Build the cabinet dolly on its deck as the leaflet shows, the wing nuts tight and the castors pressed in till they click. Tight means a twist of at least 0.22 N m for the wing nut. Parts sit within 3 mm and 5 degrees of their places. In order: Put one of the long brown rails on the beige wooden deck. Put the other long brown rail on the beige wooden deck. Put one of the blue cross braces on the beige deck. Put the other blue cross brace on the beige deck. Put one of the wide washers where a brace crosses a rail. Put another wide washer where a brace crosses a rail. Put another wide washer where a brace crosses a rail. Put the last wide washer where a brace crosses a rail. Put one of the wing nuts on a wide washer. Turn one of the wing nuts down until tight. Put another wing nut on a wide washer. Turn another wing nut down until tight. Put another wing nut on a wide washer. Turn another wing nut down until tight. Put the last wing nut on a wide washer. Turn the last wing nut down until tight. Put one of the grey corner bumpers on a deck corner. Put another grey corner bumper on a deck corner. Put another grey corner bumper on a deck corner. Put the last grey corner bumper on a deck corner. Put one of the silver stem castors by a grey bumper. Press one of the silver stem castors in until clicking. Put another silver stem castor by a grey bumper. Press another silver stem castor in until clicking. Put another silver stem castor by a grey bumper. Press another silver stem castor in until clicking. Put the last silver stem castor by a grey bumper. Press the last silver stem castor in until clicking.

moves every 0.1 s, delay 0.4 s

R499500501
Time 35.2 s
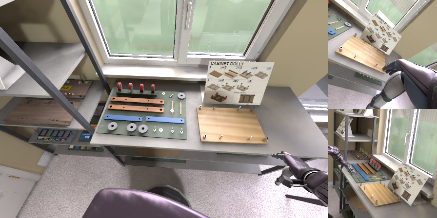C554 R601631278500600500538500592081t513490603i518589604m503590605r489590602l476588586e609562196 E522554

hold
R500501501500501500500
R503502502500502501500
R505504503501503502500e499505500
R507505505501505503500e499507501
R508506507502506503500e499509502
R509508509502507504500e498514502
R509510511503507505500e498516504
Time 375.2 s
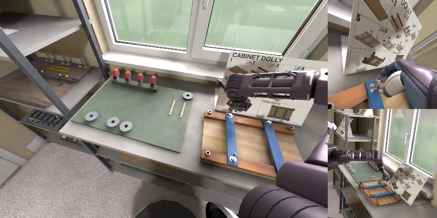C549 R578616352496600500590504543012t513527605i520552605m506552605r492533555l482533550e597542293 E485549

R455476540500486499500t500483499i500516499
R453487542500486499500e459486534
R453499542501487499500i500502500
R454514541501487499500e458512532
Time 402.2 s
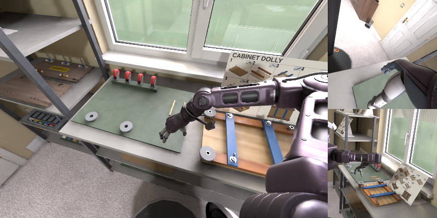C549 R502619321501600500403501474076t512495605i520584606m505583605r491534555l482533550e578550312 E485549

R438499526e440509512
R444499522
R453499518
R466499514
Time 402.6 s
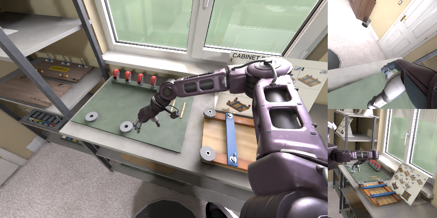C549 R475619332500600499404500474076t512495605i520584606m505583605r491534555l482533550e552552323 E485549

R479500509
R491500504
hold
hold
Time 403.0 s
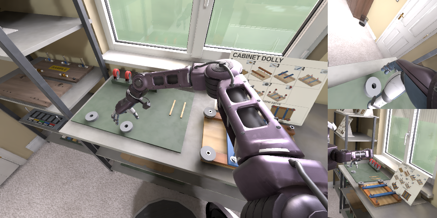C549 R454618340500600499404500474076t512495605i520584606m505583605r491534555l482533550e532556324 E485549

hold
hold
R503508497
R506517495
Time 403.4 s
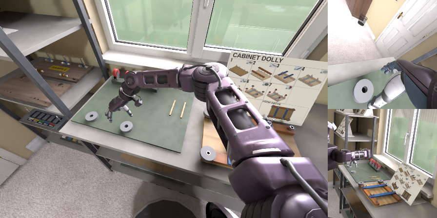C549 R450619342500600500404500474076t512495605i520584606m505583605r491534555l482533550e530557324 E485549

R507525494
R505526495e501513499
R503524497e500511498
R501518498
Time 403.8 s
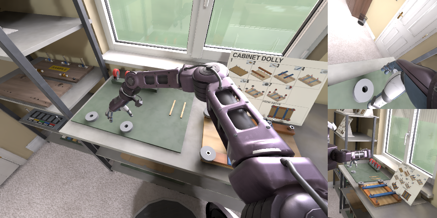C549 R451621342500600500403500474076t512495605i520584606m505583605r491534555l482533550e531559324 E485549

R499514498
R499511499
R499506499
hold
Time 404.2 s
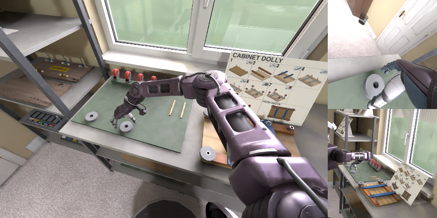C549 R453631341500600500403500474076t512495605i520584606m505583605r491534555l482533550e531564323 E485549

hold
Rt500505500i500496500m500495500
hold
R500500499i500496500m500495500
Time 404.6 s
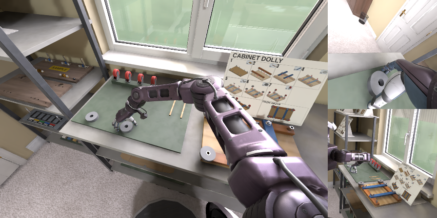C549 R453635340500600500403500474076t512495605i520584606m505583605r491534555l482533550e530567323 E485549

Rt500504500i500497500m500495500
Rt500504500i500496500m500495500
Rt500504500m500495500
Rt500504500i500496500m500495500
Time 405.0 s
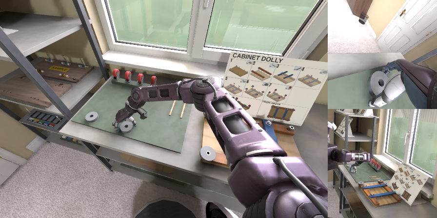C549 R453635340500600500403500474067t513500605i520580606m505579605r491534555l482533550e530567323 E485549

Rt500504500i500496500m500495500
Rt500504500m500499500
Rt500499500i500497500
Ri500496500m500501500
Rt500501500i500501500m500499500
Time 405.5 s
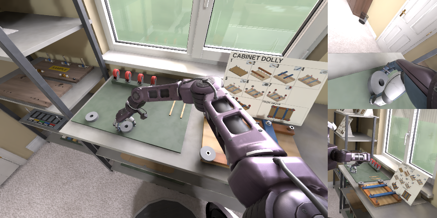C549 R453635340500600500403500474056t513504605i520574606m505572606r491534555l482533550e531567323 E485549

Rt500512500i499498500m500495499r500500499l500500499
Rt501522498i499494499m500490498r500500497l501500498
Rt501526497i499488499m500487498
Rl501501498
Rt501525496i499486499m500485497r500500498l501500498
Rm500486497r500500498
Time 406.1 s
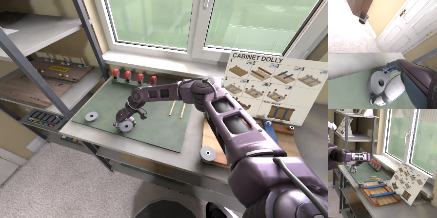C549 R453635340500600500403500474054t513506605i520573606m505572605r491533555l482533550e531567323 E485549

Rr500500498l500500498
Rt502525496r500500498l500500498
hold
Rr500500498l500500498
R500499498
hold
